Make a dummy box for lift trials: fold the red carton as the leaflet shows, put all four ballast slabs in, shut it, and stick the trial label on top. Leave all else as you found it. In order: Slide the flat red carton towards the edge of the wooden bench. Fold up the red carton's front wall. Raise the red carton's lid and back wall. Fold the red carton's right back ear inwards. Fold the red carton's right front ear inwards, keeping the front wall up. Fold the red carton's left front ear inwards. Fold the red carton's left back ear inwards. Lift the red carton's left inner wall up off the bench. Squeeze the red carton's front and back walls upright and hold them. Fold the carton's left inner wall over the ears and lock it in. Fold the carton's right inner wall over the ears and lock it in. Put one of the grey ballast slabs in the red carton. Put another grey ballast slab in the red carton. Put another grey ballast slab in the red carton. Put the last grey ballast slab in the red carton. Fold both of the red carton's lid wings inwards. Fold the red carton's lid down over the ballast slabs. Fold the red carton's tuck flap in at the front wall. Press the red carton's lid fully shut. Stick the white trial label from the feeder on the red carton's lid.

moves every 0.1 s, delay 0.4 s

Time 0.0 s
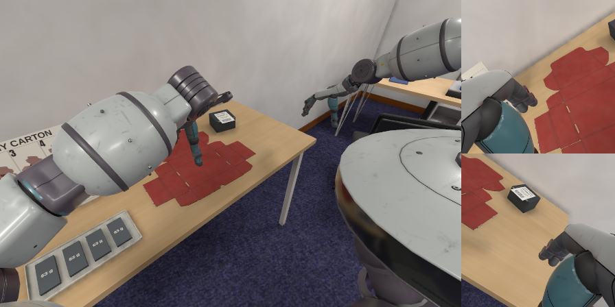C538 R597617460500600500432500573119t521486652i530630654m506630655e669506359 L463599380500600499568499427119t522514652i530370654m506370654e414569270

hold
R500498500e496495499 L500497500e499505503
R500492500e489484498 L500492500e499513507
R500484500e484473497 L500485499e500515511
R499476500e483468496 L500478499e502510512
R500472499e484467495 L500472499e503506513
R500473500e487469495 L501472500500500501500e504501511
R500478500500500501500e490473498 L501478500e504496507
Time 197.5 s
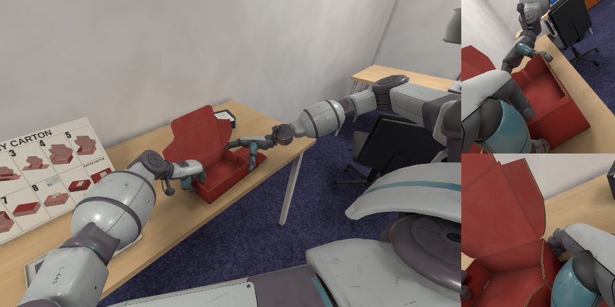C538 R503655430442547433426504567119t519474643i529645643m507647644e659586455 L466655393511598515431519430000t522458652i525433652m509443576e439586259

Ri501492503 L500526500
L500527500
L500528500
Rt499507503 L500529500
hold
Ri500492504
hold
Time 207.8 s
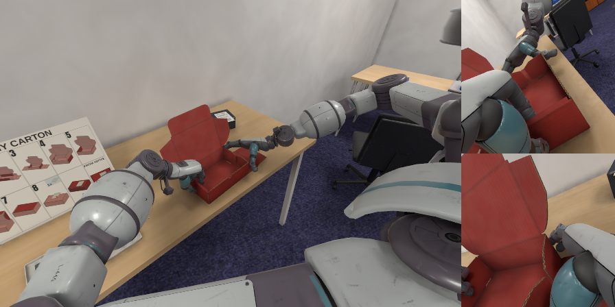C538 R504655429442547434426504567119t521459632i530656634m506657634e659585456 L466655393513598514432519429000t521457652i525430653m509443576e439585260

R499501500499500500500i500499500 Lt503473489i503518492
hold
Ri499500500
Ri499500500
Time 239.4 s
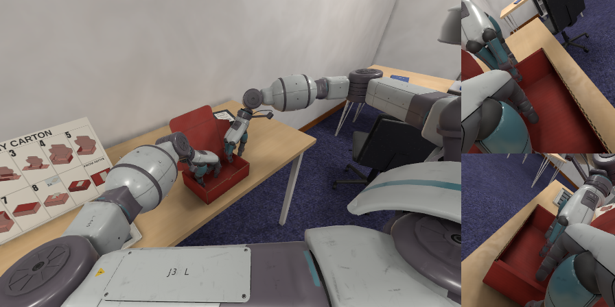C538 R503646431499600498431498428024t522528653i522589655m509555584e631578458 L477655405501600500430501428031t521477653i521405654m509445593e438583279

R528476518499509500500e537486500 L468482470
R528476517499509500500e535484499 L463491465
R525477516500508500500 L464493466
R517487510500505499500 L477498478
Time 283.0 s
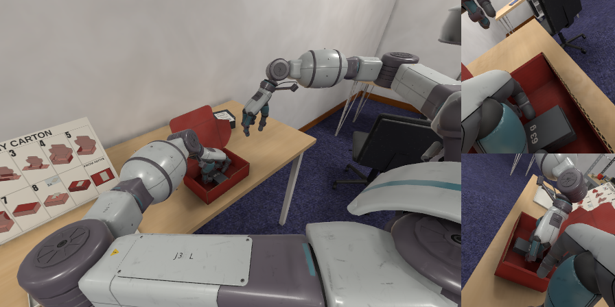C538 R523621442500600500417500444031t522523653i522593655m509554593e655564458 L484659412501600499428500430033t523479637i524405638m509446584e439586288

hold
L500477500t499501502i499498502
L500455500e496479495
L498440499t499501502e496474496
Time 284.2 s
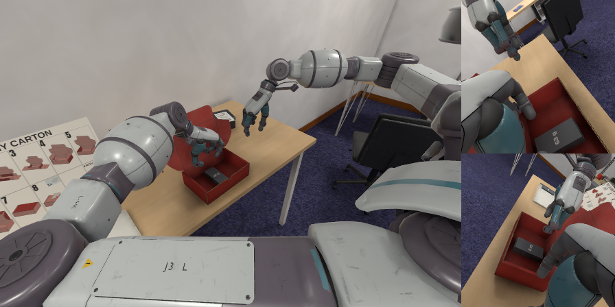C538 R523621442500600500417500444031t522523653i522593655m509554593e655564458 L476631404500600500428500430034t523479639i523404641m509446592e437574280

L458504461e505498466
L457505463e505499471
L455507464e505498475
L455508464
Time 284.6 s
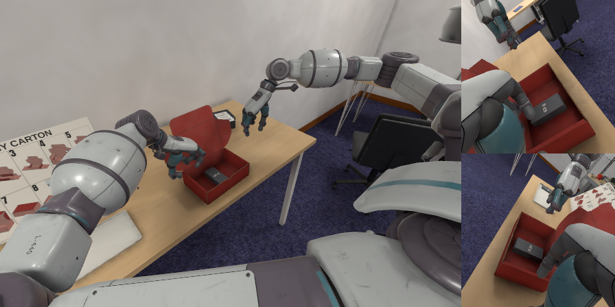C538 R523621442500600500417500444031t522523653i522593655m509554593e655564458 L461630390501600500428501430034t523479639i523404641m509446592e437573262

L455508465
L455508465499501500500
L455508465
L455508465500501501500e503498489
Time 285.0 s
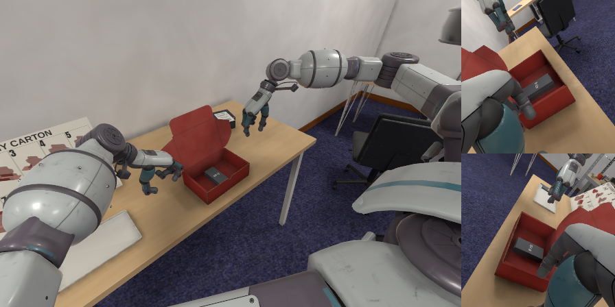C538 R523621442500600500417500444031t522523653i522593655m509554593e655564458 L441633373501600500428501430034t523479639i523404641m509446592e439572250

L455509465e503498490
L455508465e502498493
L455509465e500499498
L455508465499501501500
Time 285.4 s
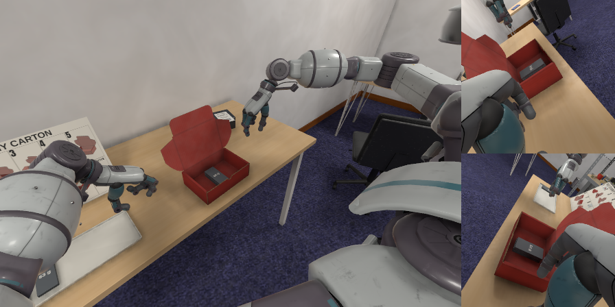C538 R523621442500600500417500444031t522523653i522593655m509554593e655564458 L422636359502600500427501431034t523479639i523404641m509446592e441573242

L455508465
L455509465
L455509465
L455509466499501500500
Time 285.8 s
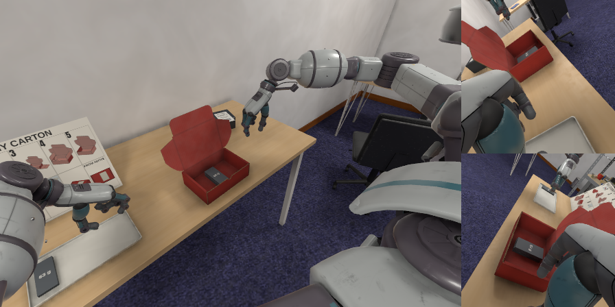C538 R523621442500600500417500444031t522523653i522593655m509554593e655564458 L406639346501600501427501432034t523479639i523404641m509446592e442572239

L455509466e495502520
L455509466
L458507468
L474505480
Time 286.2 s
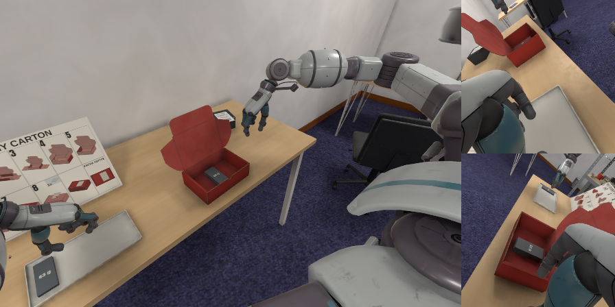C538 R523621442500600500417500444031t522523653i522593655m509554593e655564458 L385643330501600501426502432034t523479639i523404641m509446592e442574240

L490502493
hold
hold
L500500500
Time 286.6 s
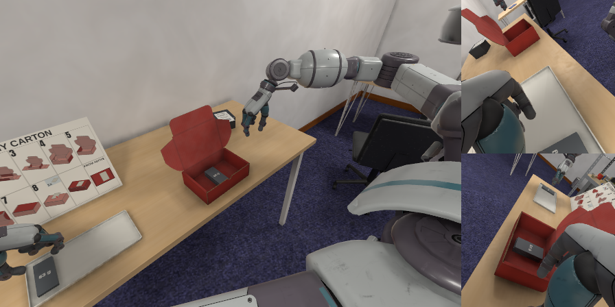C538 R523621442500600500417500444031t522523653i522593655m509554593e655564458 L367646317502600501426502433034t523480639i523404641m509446592e440576250

hold
L499507500499501501500
L499519500498501502500
L499529500498501502500
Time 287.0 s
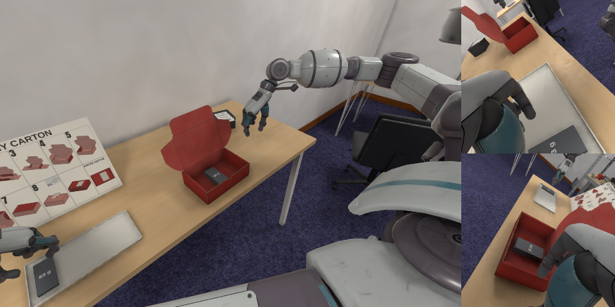C538 R523621442500600500417500444031t522523653i522593655m509554593e655564458 L367646317501600500426501433034t523480639i523404641m509446592e439576252

L499533499498500502500
L499527499499500502500e499506504
L500519499
L500511500
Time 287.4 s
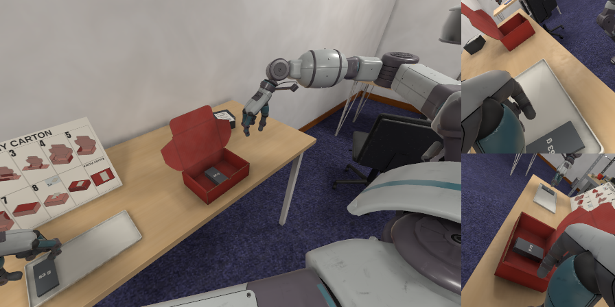C538 R523621442500600500417500444031t522523653i522593655m509554593e655564458 L366649316500600499425499434034t523480639i523404641m509446592e439577253

L501510500
L500509500
L499510500
L499511499
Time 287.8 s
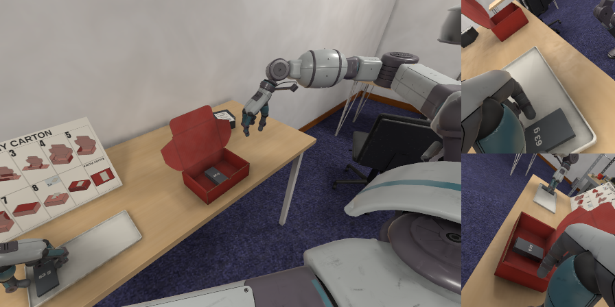C538 R523621442500600500417500444031t522523653i522593655m509554593e655564458 L366661316498600497425496434034t523480639i523404641m509446592e439581255

Lt501502502
Lt501503502
hold
Lt500504502i499498501
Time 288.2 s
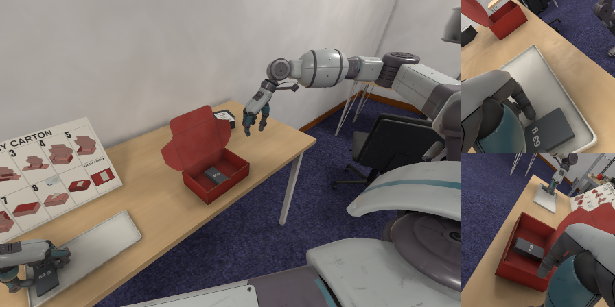C538 R524621442500600500417500444031t522523653i522593655m509554593e655564458 L366662316497600497425496434033t523478638i523405640m509446592e439582256

L498510498t501498495i501502495
L498511498t501497495i501504495
L498511498500500499500
Lt501498499i501504499
Li501505500
Lt500503503i500501500
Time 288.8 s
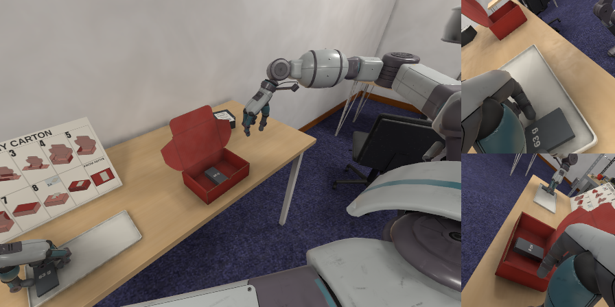C538 R524621442500600500417500444031t522523653i522593655m509554593e655564458 L366662316497600497425496434031t523477638i524405639m509446592e439582256

L500506499t500501502i500502499m500500499
Lt500499502i500503499m500500496
L499504499t501497499i501504499
L499501499m500500496
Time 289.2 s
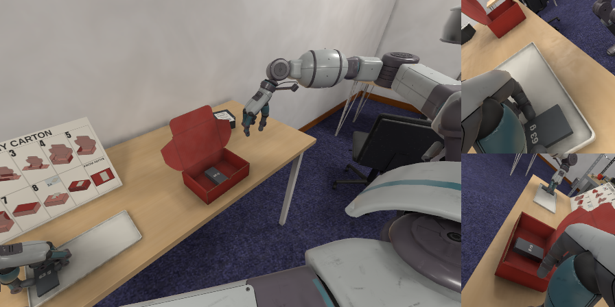C538 R524621442500600500417500444031t522523653i522593655m509554593e655564458 L366663316496600496425495434025t524474632i525410635m509446592e439582256

L500497499m500500497
L500493499t500497499m500500497
L500492499i500505499
Lt499496499i500506499m500500497
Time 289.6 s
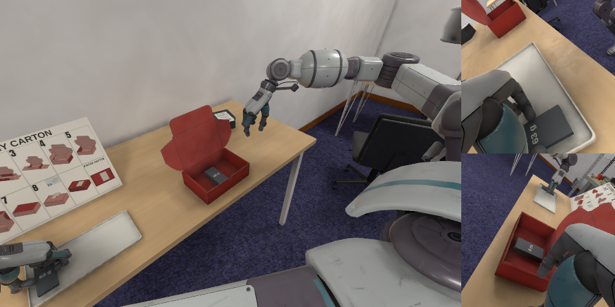C538 R524621442500600500417500444031t522523653i522593655m509554593e655564458 L366663316496600496425495434025t524474633i525411635m509445590e439582256

Lt500495499m500500497
L500500500
Lt501494498i501507498m500499497
L500490500t500492498i501508498m500499497
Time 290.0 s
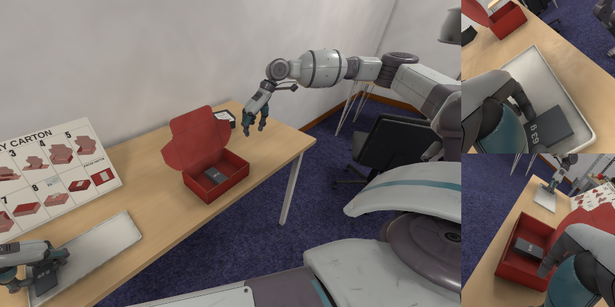C538 R523621442500600500417500444031t522523653i522593655m509554593e655564458 L366662316497600497425496434025t524473633i525411635m509445586e439581255

L501472500
L503456502
L508451505t501492497m500500498e501480485
L516457512e502482483
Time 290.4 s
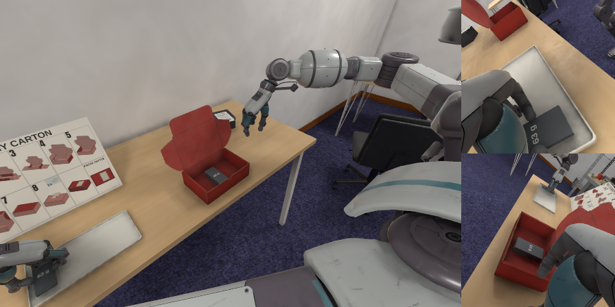C538 R523621442500600500417500444031t522523653i522593655m509554593e655564458 L366661316498600497425496434025t524473634i525411635m509445583e439581255

L526466521e504485480
L535479528500499499500
L541487533
L544494535501499498500
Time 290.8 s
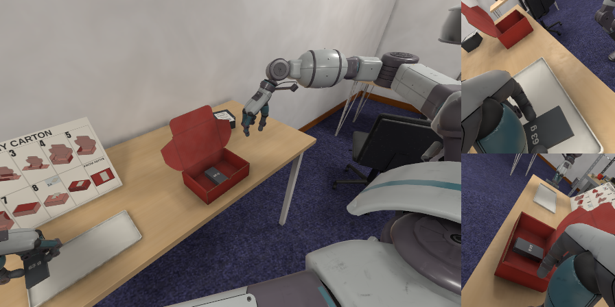C538 R523621442500600500417500444031t522523653i522593655m509554593e655564458 L367646317497600497425496434025t523473634i525412635m509444580e440576250

L546497535
L545497535e503498492
L545497536502499499500e500497497
L545497536e500498499
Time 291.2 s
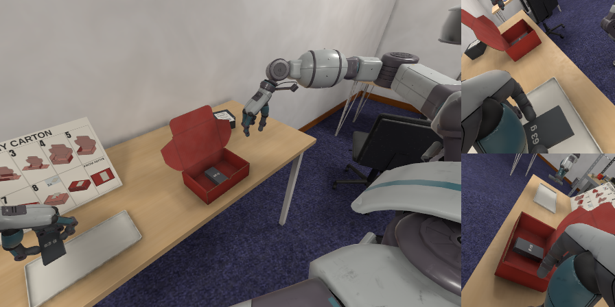C538 R523621442500600500417500444031t522523653i522593655m509554593e655564458 L378636325497600496426495433025t524473634i525412635m509444579e441571242

L546498535e500501501
L545497535501499498500e499501504
L545497536e498500507
L545497536
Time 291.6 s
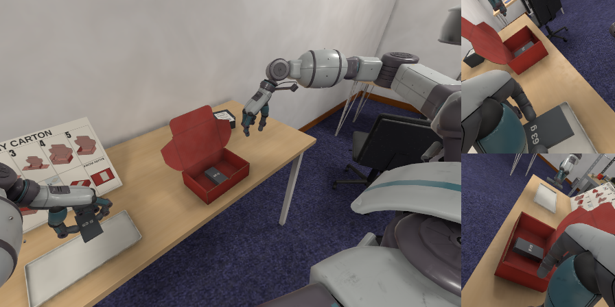C538 R523621442500600500417500444031t522523653i522593655m509554593e655564458 L399634341498600497426496432025t524473634i525412635m509444579e442571239

L546497537502500499500
L545497536502499499500
L545497535e496501515
L545497536e495500520
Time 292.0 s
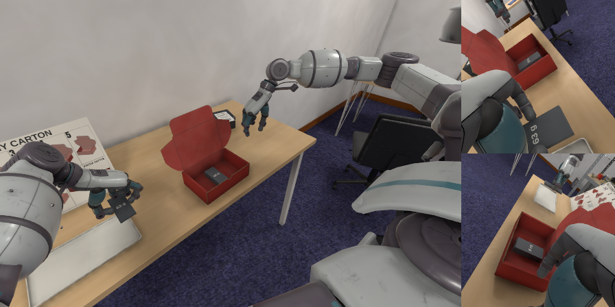C538 R523621442500600500417500444031t522523653i522593655m509554593e655564458 L417633355499600497427497431025t524473634i525412635m509444579e441571241

L545497536501500499500e495501522
L544497537e495503525
L543498537501499499500e495503528
L542499539e495502533
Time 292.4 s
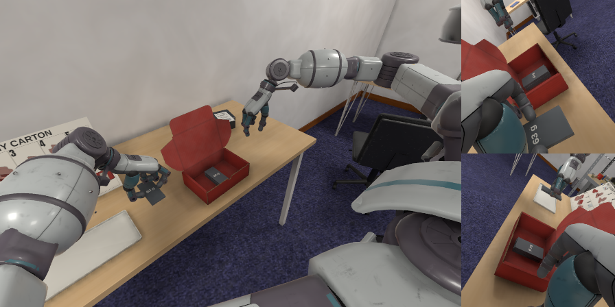C538 R523621442500600500417500444031t522523653i522593655m509554593e655564458 L434632367499600498428498431025t524473634i525412635m509444579e440572246

L541499540e496503536
L541499541e497503539
L541500541501500499500e498502539
L539505539e500505541
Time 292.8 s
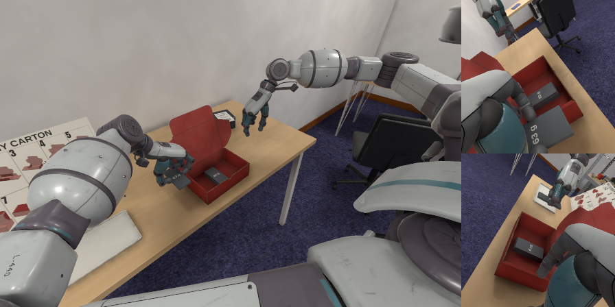C538 R523621442500600500417500444031t522523653i522593655m509554593e655564458 L454631383500600499428499430025t524473634i525412635m509444579e438572257

L535512536e501506537
L528524528
L517536517
L507543507
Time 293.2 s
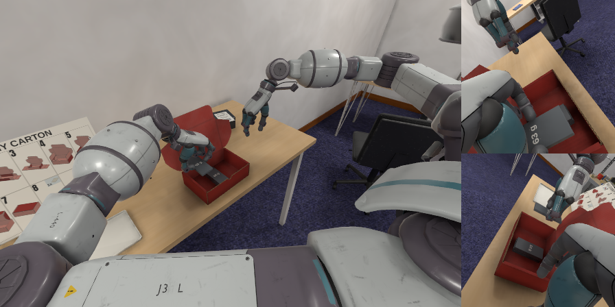C538 R523621442500600500417500444031t522523653i522593655m509554593e655564458 L472631400501600499429500430025t524473634i525412635m509444579e437573274

L501545501e503518502
L499537500
L499523500
L500513500
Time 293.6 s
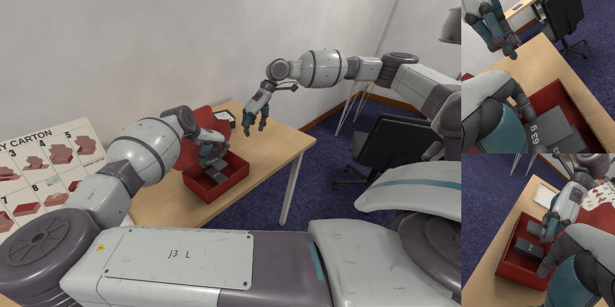C538 R523621442500600500417500444031t522523653i522593655m509554593e655564458 L484639411501600499429500430025t524473634i525411635m509444579e438577287

L500509500
L500506500
hold
hold
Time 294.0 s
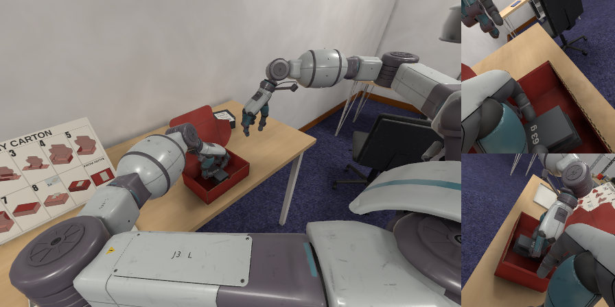C538 R523621442500600500417500444031t522523653i522593655m509554593e655564458 L484653412501600499429500430025t524473634i525412635m509444579e439584288

L500502500
hold
Lt500496499i501504499
Lt500500501i500501500
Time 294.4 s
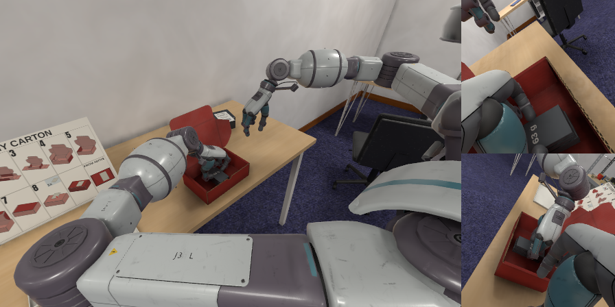C538 R523621442500600500417500444031t522523653i522593655m509554593e655564458 L484656412501600500429500430025t524473633i525411636m509444579e439585288

Lt500501500i500499500
hold
Lt500502500i500499500
Lt500502500i500499500
Lt499505503i499495502m500500501
Lt500504504i499494503m500501506
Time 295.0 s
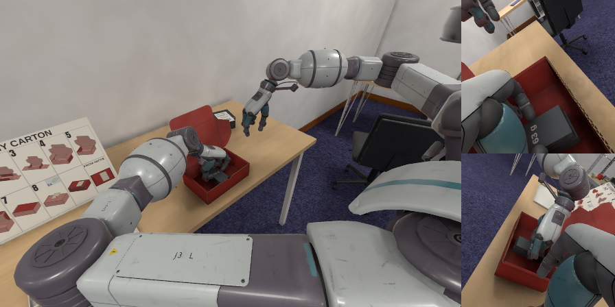C538 R523621442500600500417500444031t522523653i522593655m509554593e655564458 L484656412501600500429500430026t524474634i525410636m509444579e439585288

Lt500502503i499496503m500502509
Li499500501m500502509
Li500501500m500500508
hold
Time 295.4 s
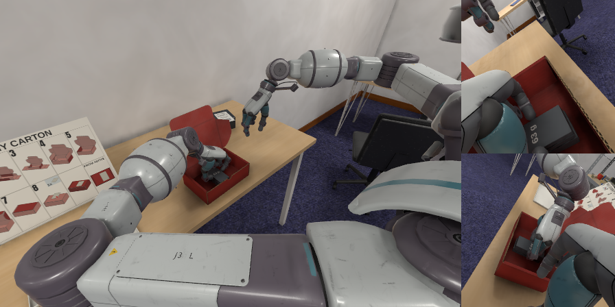C538 R523621442500600500417500444031t522523653i522593655m509554593e655564458 L484657412501600500429500430029t524476634i525408636m509444579e439585288

Lm500499504
hold
hold
L500488500
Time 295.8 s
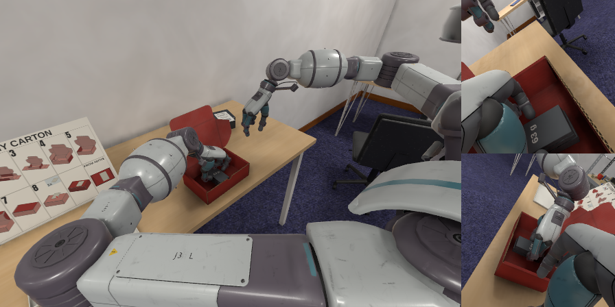C538 R523621442500600500417500444031t522523653i522593655m509554593e655564458 L484657412501600500429500430032t524478637i524405639m509447589e439585288

L499476499
L497465497e497484496
L495463494e496480492
L490460489
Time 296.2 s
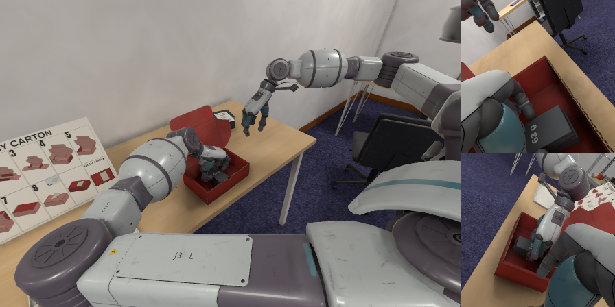C538 R523621442500600500417500444031t522523653i522593655m509554593e655564458 L484657412501600500429500430032t524478637i524405639m509446593e439585288

L485459484
L480460479
L475464475
L472469472e499485471
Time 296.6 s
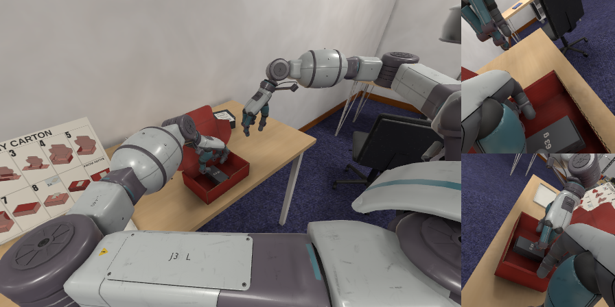C538 R523621442500600500417500444031t522523653i522593655m509554593e655564458 L483645411501600500429500430032t524478637i524405639m509446593e438579286

L470473470e500486469
L469476469e501489469
L471478470e502493471
L481486481e501494484
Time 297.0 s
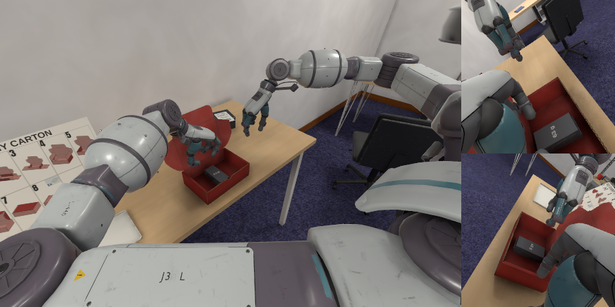C538 R523621442500600500417500444031t522523653i522593655m509554593e655564458 L473627402501600500429501430032t524478637i524405639m509446593e437573276

L492494493e500496495
Le500500500
hold
L500501500
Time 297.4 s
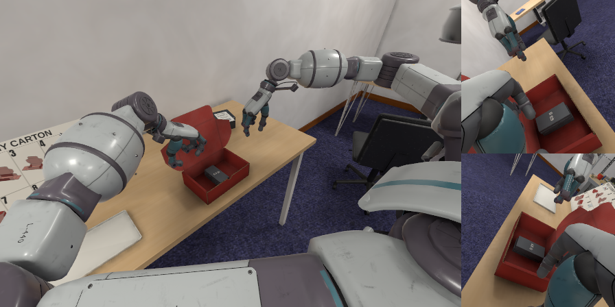C538 R523621442500600500417500444031t522523653i522593655m509554593e655564458 L463618391501600500429501430032t524478637i524405639m509446593e437569264

hold
Lt500503504i499496505
Lt502512512i498485513
Lt501524515i498473514
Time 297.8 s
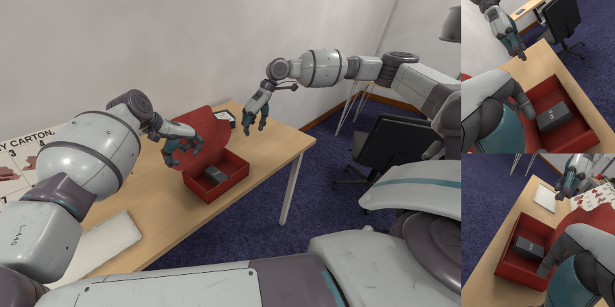C538 R523621442500600500417500444031t522523653i522593655m509554593e655564458 L461617389501600500429501430032t524478637i524405639m509446593e437568262

Lt498530511i499475509
Lt500523504
Lt499511500i501494500
Lt498505499i500496499
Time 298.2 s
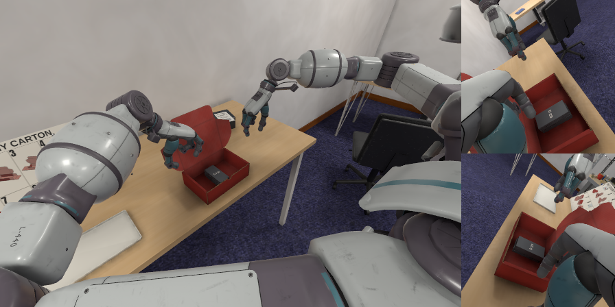C538 R523621442500600500417500444031t522523653i522593655m509554593e655564458 L461617389501600500429500430045t525485645i522395648m509446593e437568262

Li500497499
Lt498496501i499500500
R495497502499497502500 L496498503501503499500t499491501i500504501
R489494505498492503500 L492495506503506498500t500488501i500506501
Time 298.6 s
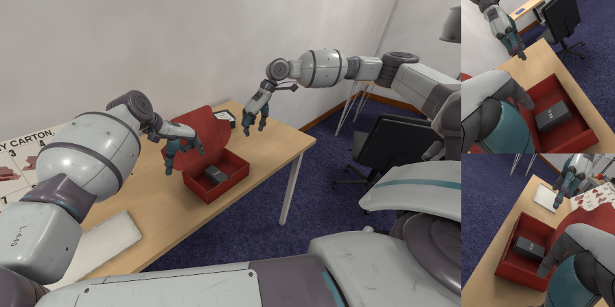C538 R523621442500600500417500444031t522523653i522593655m509554593e655564458 L461617389501600500429500430082t524512652i522373654m509446593e437568262

R485492507498490504500 L489494508504508498500t500489500i500509501
R483492508498489504500 L488495508504508498500t500489500i500510501
R484492508498489504500 L489495507504508497500t500489500i500510500
R484491507498489504500 L489494507504508497500t500489500i500510500
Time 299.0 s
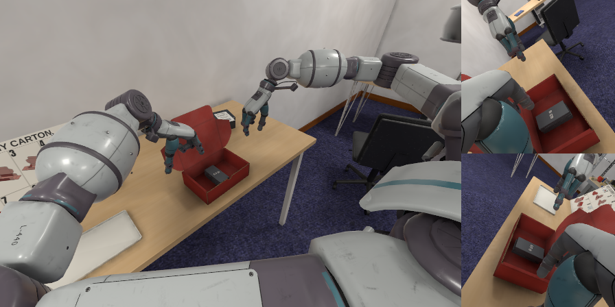C538 R523621442499600500418499443031t522523653i522593655m509554593e655564458 L460617389501600500428501431079t522509653i521373654m509446593e437568263

R484492507498490504500 L489493507504508498500t500489500i500510500
R484491507498490504500 L489493508504509498500t500489500i500510500
R484492508498489504500e476501500 L489495508503509498500t500490500i500511500
R484492507498489504500 L489495508503508497500t500492500i500511500e499499516
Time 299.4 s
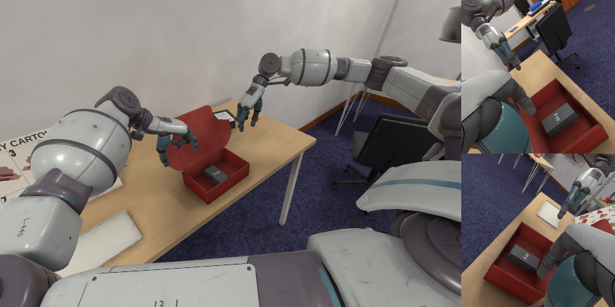C538 R516617445494600496428493431031t522523653i522593655m509554593e647567459 L456614393505600506420508440059t521495653i521385655m509446593e437570266

R484492507498489504500 L488495507504508498500t500501500i500502500e500500513
R484491507498490504500 L488493507504508498500t500491499i501510499m500500497e500500516
R484491507498490504500 L489494508504508498500t500501500i500502500m499500500
R485493507498490504500 L488495508503508498500i500501500
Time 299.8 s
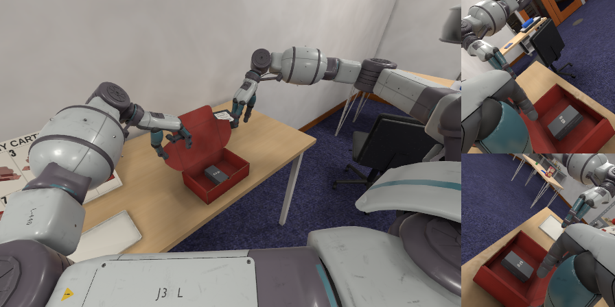C538 R509613449488599491442486420031t522523653i522593655m509554593e638569459 L451611397511599511413514452038t521481653i521400655m509446593e437572272

R484492508498489504500 L488494509503508498500t500501500i500499500m500500502
R484492507498489504500 L488494508503508498500
R483492507498489504500 L489495508504508498500i500501500
R483492507498490504500 L489495507504508498500
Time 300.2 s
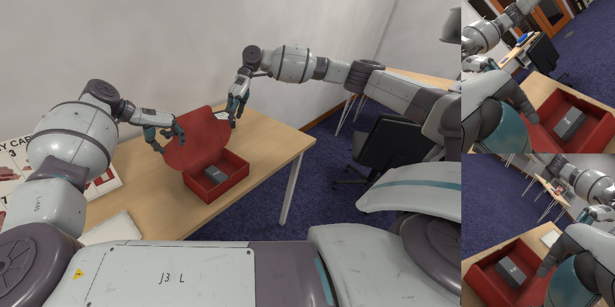C538 R502610451484598486455480413031t522523653i522593655m509554593e628570458 L447609400516598515409520463030t521477653i522407655m508446592e437572278

R484492507498489504500 L489494508504508498500
R484493507499490504500 L489495508503508498500
R486505502500493502500e475498492 L496507508502506498500e503501517
R490522496e487506495 L503523508e502507509
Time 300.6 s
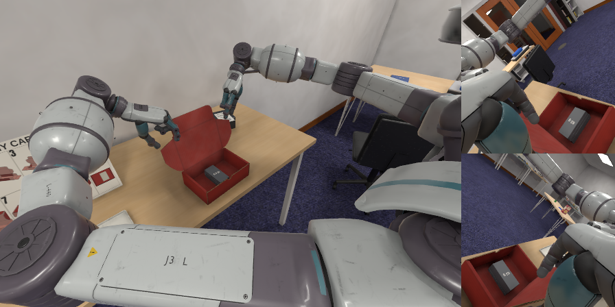C538 R496606454480596479471474408031t522523653i522593655m509554593e616571456 L442606403521596518406525475031t521477653i522406655m509446593e438573286

R492534492e495514497 L508533508e502512504
R493534491e498517498 L509534508e503514502
R494523492501506498500e506509501 L508523506498494502500
R497511494502514496500 L506511503496486503500
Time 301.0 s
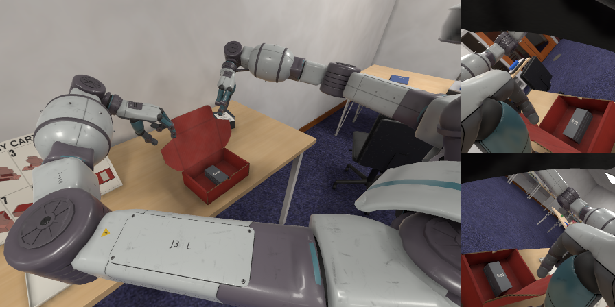C538 R490606456479595475483471406031t522523653i522593655m509554593e603571453 L440607407526594520406529485030t521477653i522406655m509446593e439574295

R499500495503518495500 L505500501495481504500
R501497495504519495500 L506497499494480503500
R501498495503519494500 L506498499494481503500
R502500496502519493500e524489507 L504500499494481502500
